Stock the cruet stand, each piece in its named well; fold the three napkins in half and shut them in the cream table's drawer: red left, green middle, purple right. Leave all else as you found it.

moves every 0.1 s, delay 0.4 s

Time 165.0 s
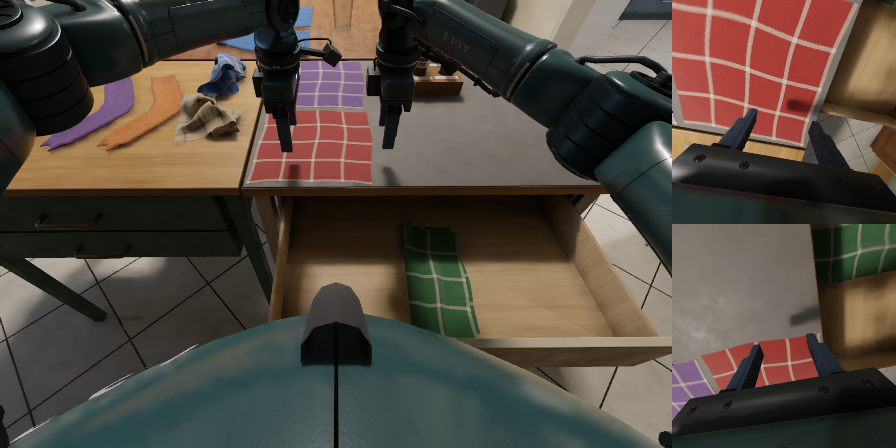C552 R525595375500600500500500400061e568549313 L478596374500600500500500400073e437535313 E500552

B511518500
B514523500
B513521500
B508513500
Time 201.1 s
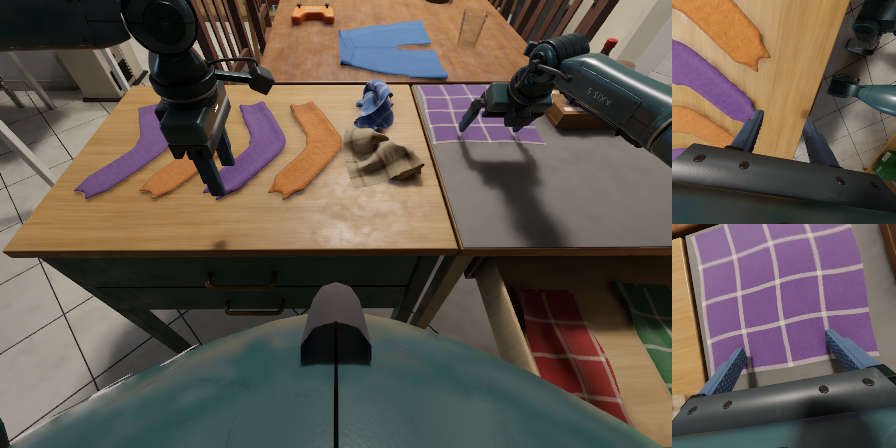C552 R586608399499588547600501500110e601555300 L458587336500600501501501400055e397521294 E500552

R500501500
R500503500
R500503500
R500503500
R500503500
R500503500
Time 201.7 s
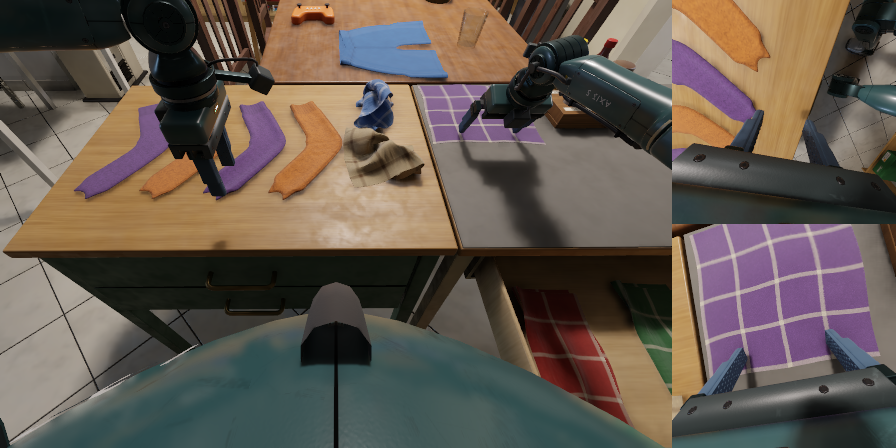C552 R586608399499588547600501500110e601555300 L458587336500600500501500400055e397521294 E500552

R500503500
R500503500
R500504500
R500504500500500500500
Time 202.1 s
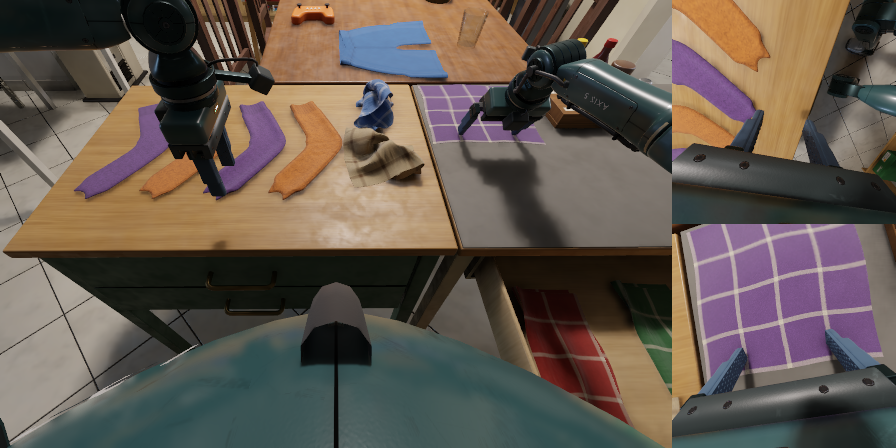C552 R586610399499588547600501500110e601556300 L458587336500600500501500400055e397521294 E500552

hold
hold
R500504499
R500504496
R500504492
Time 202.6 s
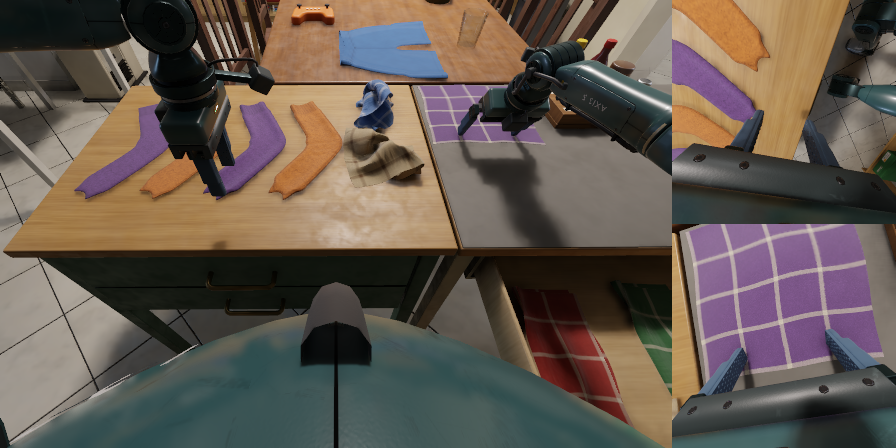C552 R586610399500588547600500500110e601556300 L458587336500600501501501400055e397521294 E500552

R500504488
R500504486
R501505486
R501505486
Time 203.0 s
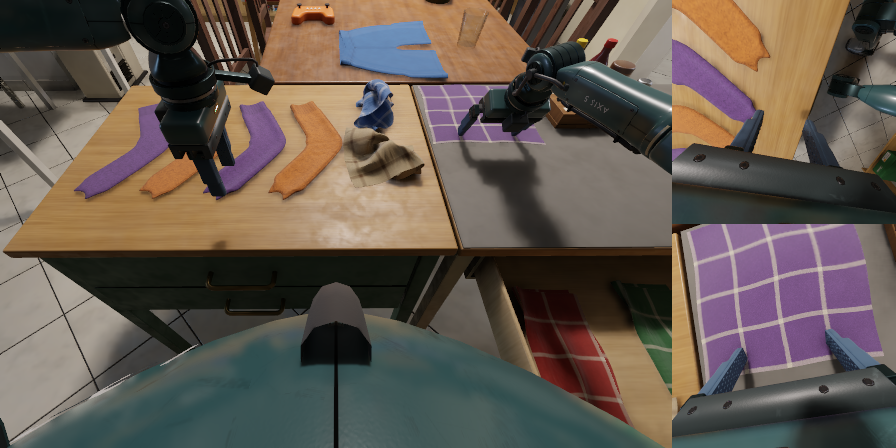C552 R586610399500588548600501500110e602556299 L458587336500600500501500400055e397521294 E500552

R501505485
R501505486
R501505490
R501505493
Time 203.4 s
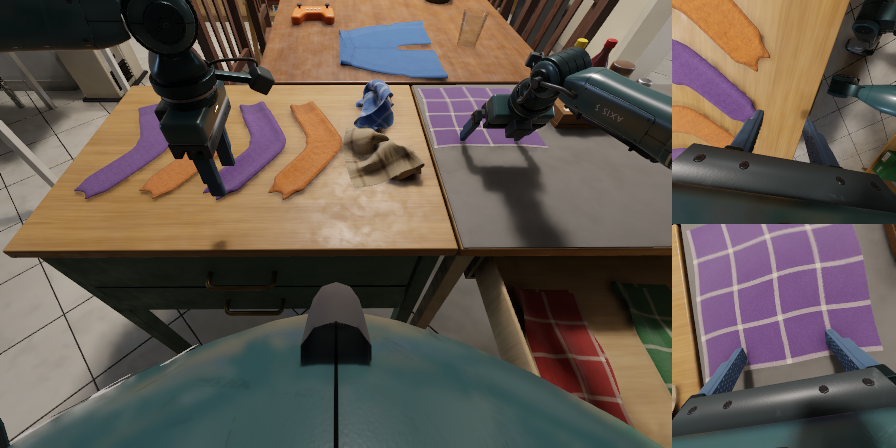C552 R586610394499588548600500500110e607556296 L458587336500600501501501400055e397521294 E500552

hold
hold
hold
R500505496
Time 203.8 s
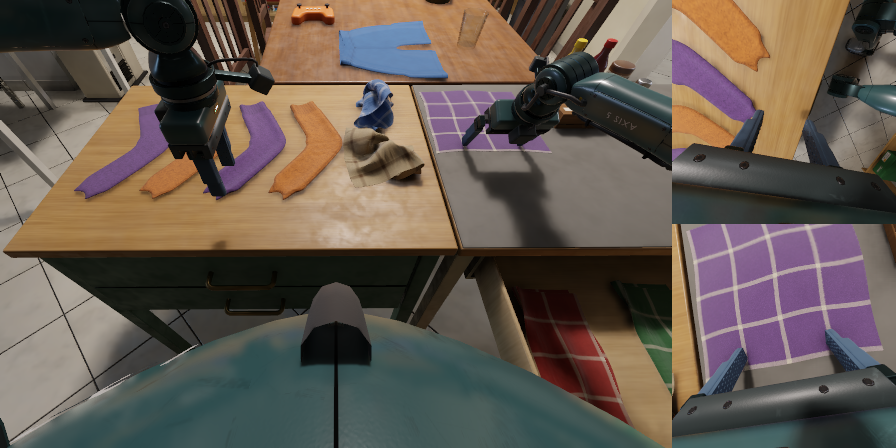C552 R586610390499588548600501500110e610556292 L458587336500600501501501400055e397521294 E500552

R500505492
R501505489
R501505486
R501505484
R501505482
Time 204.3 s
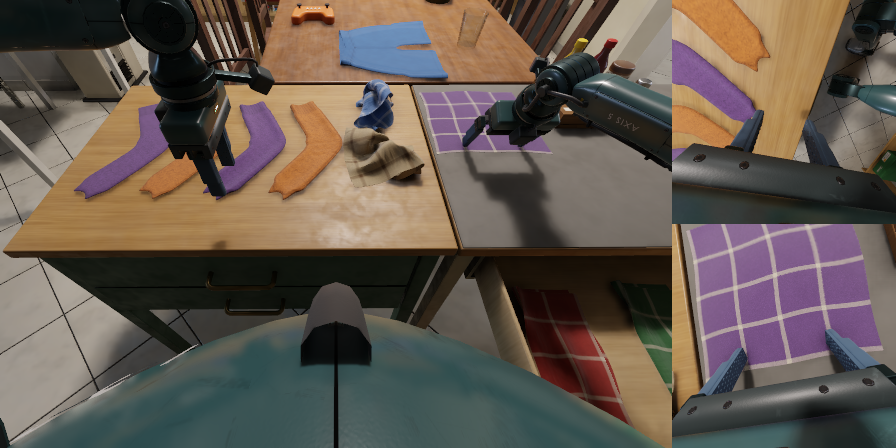C552 R586610389499588548600500500110e611556292 L458587336500600501501501400055e397521294 E500552

R501505481
R501505481
R501505481
R501505481
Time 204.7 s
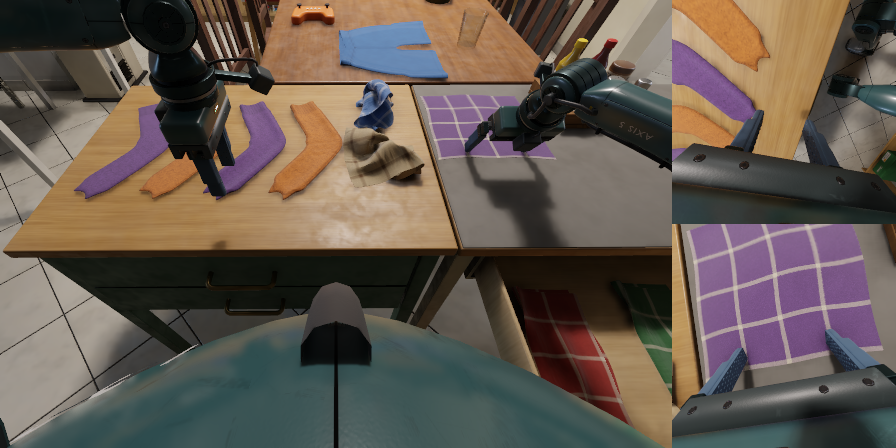C552 R587610384499587548600500500110e614556289 L458587336500600501501501400055e397521294 E500552

R501505481
R501505481
R501505481
R501505482
